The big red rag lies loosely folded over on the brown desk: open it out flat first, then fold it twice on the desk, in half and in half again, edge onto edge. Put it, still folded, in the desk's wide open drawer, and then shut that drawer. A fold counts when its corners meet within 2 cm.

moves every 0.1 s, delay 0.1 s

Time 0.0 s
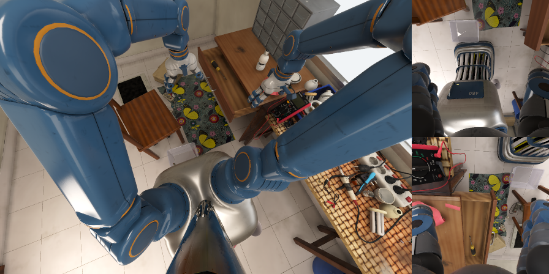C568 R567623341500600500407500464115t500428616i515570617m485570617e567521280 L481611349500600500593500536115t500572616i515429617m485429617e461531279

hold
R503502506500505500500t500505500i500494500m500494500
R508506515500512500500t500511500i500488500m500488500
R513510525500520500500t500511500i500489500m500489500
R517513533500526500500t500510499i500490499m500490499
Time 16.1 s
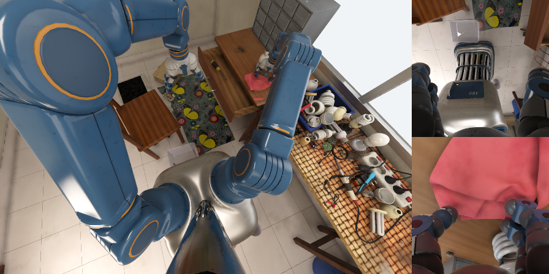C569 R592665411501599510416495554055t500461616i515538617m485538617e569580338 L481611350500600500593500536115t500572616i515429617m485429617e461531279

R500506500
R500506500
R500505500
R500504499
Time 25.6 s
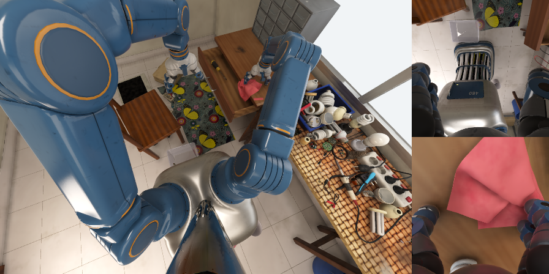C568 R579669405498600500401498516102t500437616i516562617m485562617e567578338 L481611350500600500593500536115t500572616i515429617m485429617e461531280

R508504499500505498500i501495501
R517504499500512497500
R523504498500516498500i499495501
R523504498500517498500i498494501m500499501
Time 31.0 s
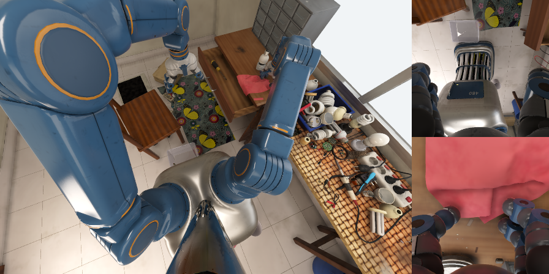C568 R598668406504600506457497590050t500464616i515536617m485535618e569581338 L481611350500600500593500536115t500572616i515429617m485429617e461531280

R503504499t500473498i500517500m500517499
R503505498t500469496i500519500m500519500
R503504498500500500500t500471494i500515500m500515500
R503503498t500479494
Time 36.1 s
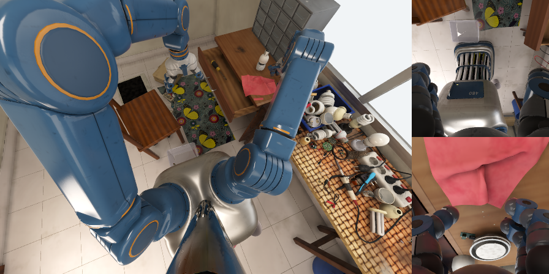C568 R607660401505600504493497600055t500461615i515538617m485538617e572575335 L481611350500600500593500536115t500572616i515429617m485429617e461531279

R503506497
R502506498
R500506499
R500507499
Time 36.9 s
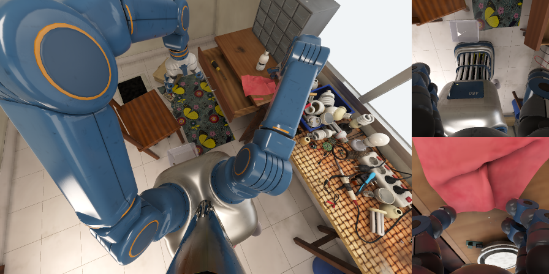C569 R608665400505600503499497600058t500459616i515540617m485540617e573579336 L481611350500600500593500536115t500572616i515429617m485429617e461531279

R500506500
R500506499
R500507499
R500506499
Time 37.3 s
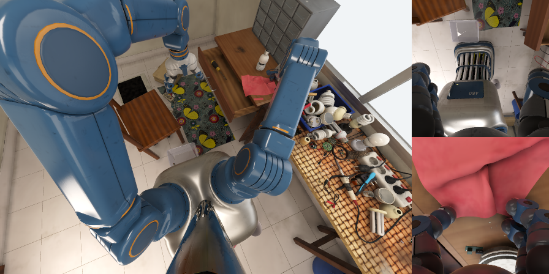C568 R608668400505600503499497600058t500459615i515540617m485540617e573581336 L481611350500600500593500536115t500572616i515429617m485429617e461531279

hold
R500506500
Rt500499501
hold
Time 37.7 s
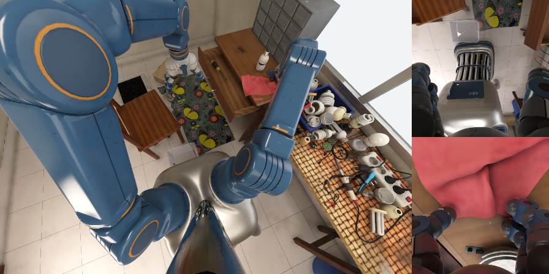C568 R608668400505600502499498600058t500459615i515540617m485540617e573582337 L481611350500600500593500536115t500572616i515429617m485429617e461531280

R500505500502499500500t500493501i500506500m500506500
R499505502502498499500t500485501i500512501m500512501
R498505502502498498500t500477500i500517501m500517501
R498506501501498498500t500471497i500519500m500519500
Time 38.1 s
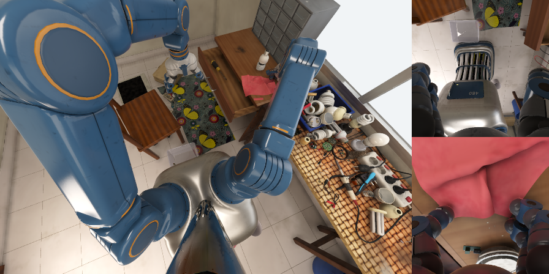C568 R608668401506600503497497600071t500454616i515547618m485547618e573581337 L481611350500600500593500536115t500572616i515429617m485429617e461531280

R498506501501497499500t500472495i500515499m500516499
R498505502501496499500t500478493i500510499m500510499
R498504502501497499500i500508499
R498503502501497499500t500494497
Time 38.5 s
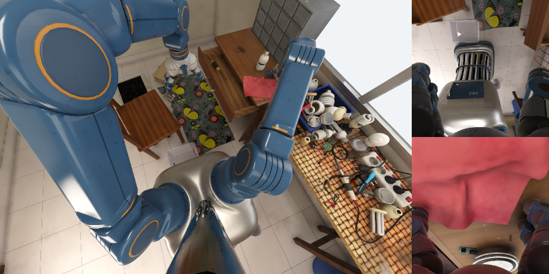C568 R607669402508600504493496600115t500423612i515563617m485564618e572581337 L481611350500600500593500536115t500572616i515429617m485429617e461531280

R498503503500497499500t500507504i500504500
R498503503500497498500t500512506
R498503502500496498500t500514506i501500500
R498504503500496499500t500514507i501494502m500495501
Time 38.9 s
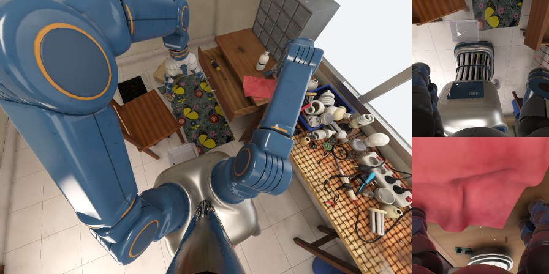C568 R606669403510599505488496599115t500423612i515568617m485564617e571581338 L481611350500600500593500536115t500572616i515429617m485429617e461531280

R498504504501497499500t500519507i500487503m500489502
R498505503502497500500t500523507i500483503m500485502
R498506503502497500500t500519506i501486503m500489502
R498507503501497499500t500513503i501491501m500495500
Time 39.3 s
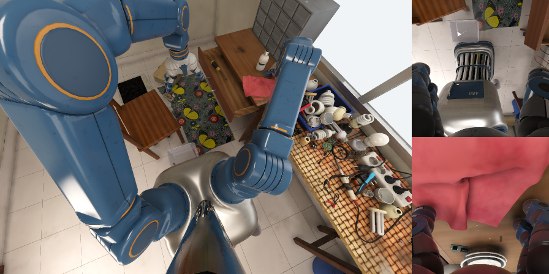C568 R606668404511599505484497599099t500435617i515560619m485554619e570581338 L481611350500600500593500536115t500572616i515429617m485429617e461531280

R498508504501496499500t500507501i501497500m500501499
R497507503502496500500t500502500i501500499m500504499
R497507503502496500500t500501499
R497506503501496500500t500501499i502502499m500504499
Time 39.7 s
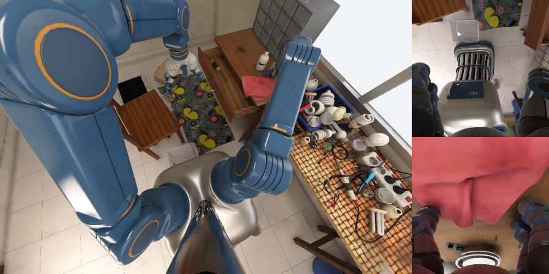C568 R605668405512599506479496598095t500438618i514556619m485553619e570581338 L481611350500600500593500536115t500572616i515429617m485429617e461531280

R498505503501497500500t500501499m500503499
hold
hold
hold
R500491500t500508502i501496500m500495500
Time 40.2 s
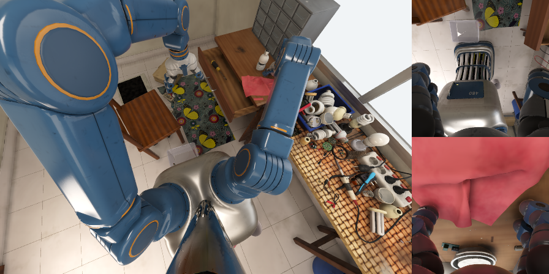C568 R604668406512599507476496597098t500436616i514557618m485556618e569581338 L481611350500600500593500536115t500572616i515429617m485429617e461531280

R499482499500499500500t500517503i501489501m500488501
R496474498500495500500t500526501i500481500m500481500
R493472495499489500500t500525498i500481499m500481498
R492480494499486501500t500493498i500503499m500502499
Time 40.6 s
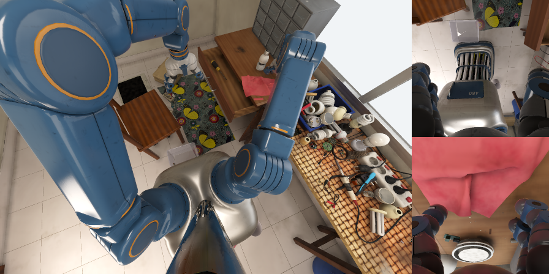C569 R603662405512599508472496596075t500451618i515549619m485547619e569575337 L481611349500600500593500536115t500572616i515429617m485429617e461531279

R496492497499491501500t500490498i500503499m500502499
R500499499t500495499i500499499m500501500
Rt500503499m500497500
Ri500495500
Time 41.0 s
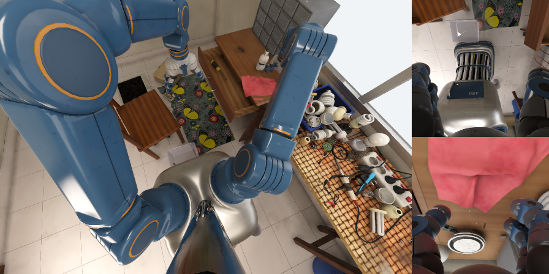C569 R601656404510599508460497592070t500452617i515544618m485543617e569570335 L481611350500600500593500536115t500572616i515429617m485429617e461531279

Rt500505500
Rt500503500i500498500m500498500
Rt500501500i500499500m500499500
R497495498499493500500t500503499i500497499m500497499
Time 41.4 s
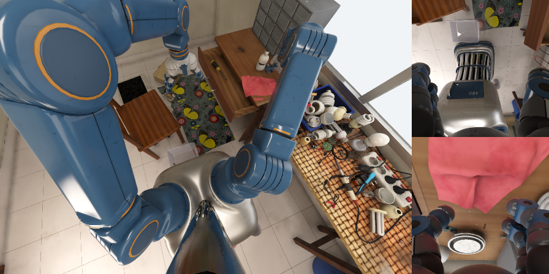C569 R601657404510599508460497592061t500457616i515540618m485540618e569570335 L481611350500600500593500536115t500572616i515429617m485429617e461531279

R494489495498484501500t500502500i501500500m500500499
R490486492497477501500m500501500
R487487490496472502500i500501500
R485489490496469502500
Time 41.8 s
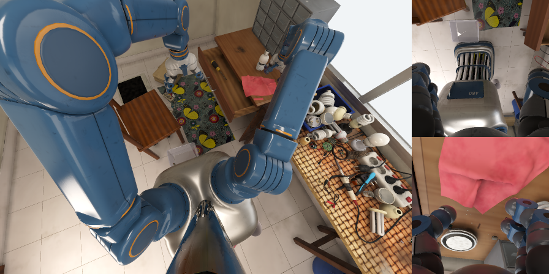C568 R599653402508599507442499581058t500459616i515539617m485539617e570566333 L481611350500600500593500536115t500572616i515429617m485429617e461531279

R485490489496469502500
R486490489496470502500
R486489490497471502500
R488491491497474502500
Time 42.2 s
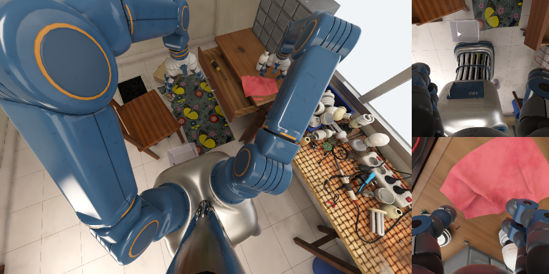C568 R592648397503600503411501546058t500459616i515539617m485540617e571560329 L481611350500600500593500536115t500572616i515429617m485429617e461531279

R490493492497479501500
R494495495498487501500
R497498498
hold
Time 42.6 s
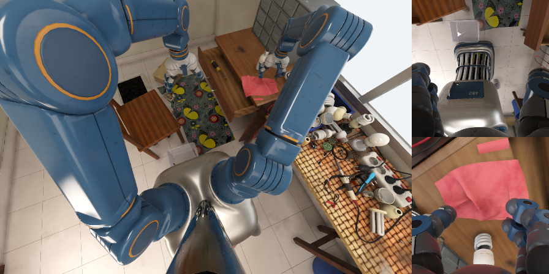C568 R588645394500600500401500515058t500459616i515540617m485540617e572556327 L481611350500600500593500536115t500572616i515429617m485429617e461531279

hold
R502508504500486500500
R505515509500472500500
R506519511500468501500
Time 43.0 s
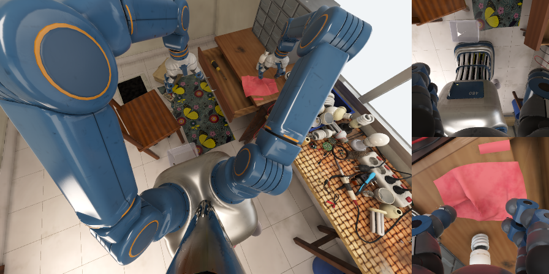C568 R588646395500600500400500506058t500459616i515540617m485540617e572558327 L481611350500600500593500536115t500572616i515429617m485429617e461531280

R505518510500468501500
R505518509500468500500
R505518508500469500500
R503516506500479501500
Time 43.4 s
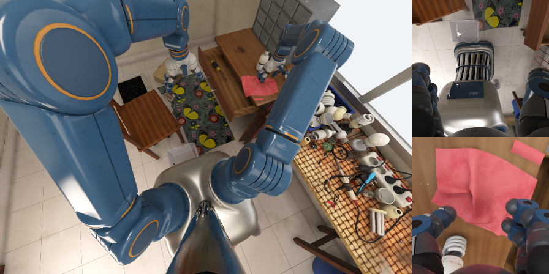C568 R590655399499600499409499458058t500459616i515540617m485540617e575568331 L481611350500600500593500536115t500572616i515429617m485429617e461531279

R502514503501491500500
R501512501501497500500
R500512501
R500513500
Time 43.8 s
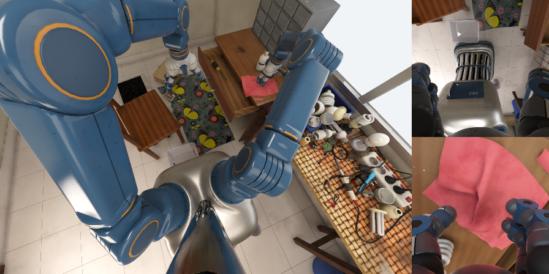C568 R591661401499600499419499441058t500459616i515540617m485540617e576575333 L481611350500600500593500536115t500572616i515429617m485429617e461531279

R500513499
R500512499
R500511500
R500506500
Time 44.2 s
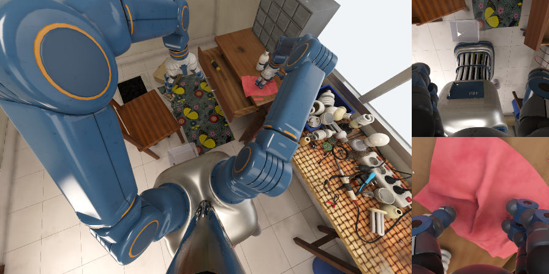C568 R591667401499600499419499441058t500459616i515540617m485540617e576578334 L481611350500600500593500536115t500572616i515429617m485429617e461531279

Rt500499500
hold
hold
R500503500498500501500t500493500i500505500m500505500
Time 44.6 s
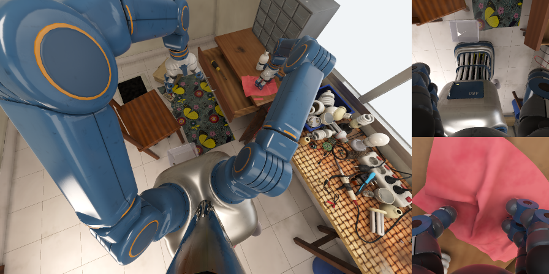C568 R591668401499600500419500441058t500459616i515540617m485540617e576579334 L481611350500600500593500536115t500572616i515429617m485429617e461531280

R501504501497500503500t500486499i500511500m500511500
R502504501497499503500t500478499i500515500m500515500
R503505500t500478498
R503506501t500482498
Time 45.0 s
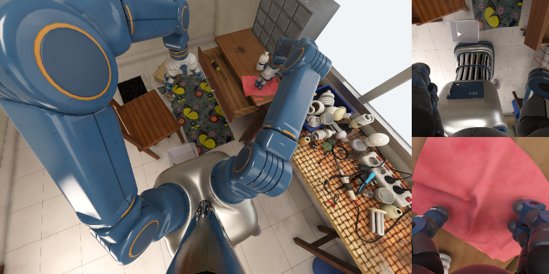C568 R592668402498600498420497440082t500446616i515550618m485550618e576582335 L481611350500600500593500536115t500572616i515429617m485429617e461531280

R502505501t500489498
R502504501t500495499i500502500
R502504501t500500501i500499500m500499500
R502505500t500510503i500495500m500495500
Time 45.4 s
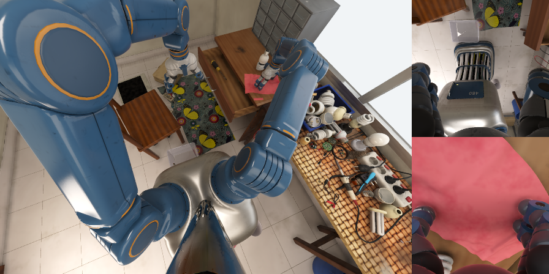C568 R593669403497600497420496440100t500433614i515555617m485556617e576584336 L481611350500600500593500536115t500572616i515429617m485429617e461531280

R502505500t500517504i500491501m500491501
R502506500t500522502i500487500m500487500
R501507500t500518502i500491500m500490500
R500507499t500512501m500494500
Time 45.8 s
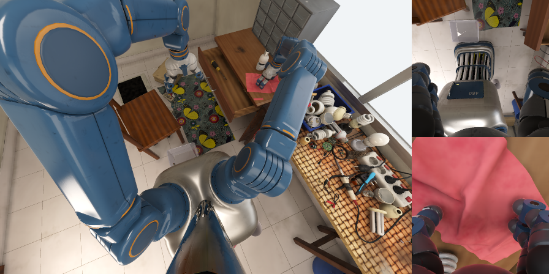C568 R595668404499600499420498440080t500444616i515546618m485547618e576585336 L481611350500600500593500536115t500572616i515429617m485429617e461531280

Rt500509500i500496500m500497500
Rt500507500i500498500
Rt500506500
hold
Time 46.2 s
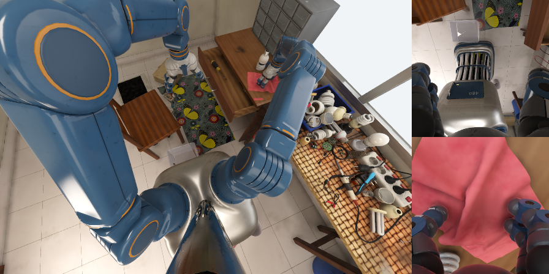C568 R595668405499600499420498440072t500448616i515542618m485543617e576586336 L481611350500600500593500536115t500572616i515429617m485429617e461531280

Rt500504500
R497507496t500503500i500501500m500501500
R496506496498501503500t500499500i500507500m500506500
R495505495t500496500i500513500m500512500
R495505495497500503500t500495500i500513500m500513500
R496506496i500512499m500511499
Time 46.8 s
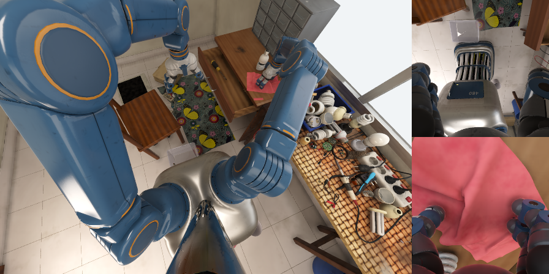C568 R594668404498600499419497441083t500444615i515549618m485550618e577585336 L481611350500600500593500536115t500572616i515429617m485429617e461531280

R497507496t500498501i500506500m500506500
R497507496m500502500
R497507496
R498507497t500502501i500499500
